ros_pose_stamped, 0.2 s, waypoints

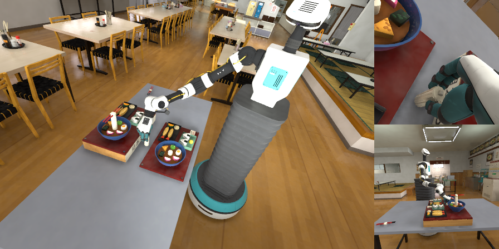R 465 -506 822, 0 0 -100, 96 29 0, 17, tips 15 29 124, 24 61 125, 5 61 126, -9 41 57, -21 41 52. Base. Camera 1056 -29 1602, -71 -29 -64, -50 85 17
pose: {position: {x: 0.4650, y: -0.5057, z: 0.8221}, orientation: {x: -0.594, y: -0.804, z: 0.000, w: 0.002}}
gripper: {position: 0.0170}
thumb: {thumb_x: 0.0153, thumb_y: 0.0293, thumb_z: 0.1239}
index: {index_x: 0.0239, index_y: 0.0614, index_z: 0.1252}
middle: {middle_x: 0.0054, middle_y: 0.0612, middle_z: 0.1255}
ring: {ring_x: -0.0094, ring_y: 0.0410, ring_z: 0.0573}
little: {little_x: -0.0214, little_y: 0.0409, little_z: 0.0519}
base: {forward: 0.0000, left: 0.0000, turn_left: 0.000}

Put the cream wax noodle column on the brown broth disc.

pose: {position: {x: 0.4651, y: -0.5019, z: 0.8443}, orientation: {x: -0.594, y: -0.804, z: 0.000, w: 0.001}}
gripper: {position: 0.0020}
thumb: {thumb_x: 0.0163, thumb_y: 0.0451, thumb_z: 0.1185}
index: {index_x: 0.0224, index_y: 0.0530, index_z: 0.1224}
middle: {middle_x: 0.0054, middle_y: 0.0527, middle_z: 0.1221}
ring: {ring_x: -0.0104, ring_y: 0.0418, ring_z: 0.0564}
little: {little_x: -0.0211, little_y: 0.0409, little_z: 0.0518}
base: {forward: -0.0001, left: -0.0001, turn_left: 0.000}
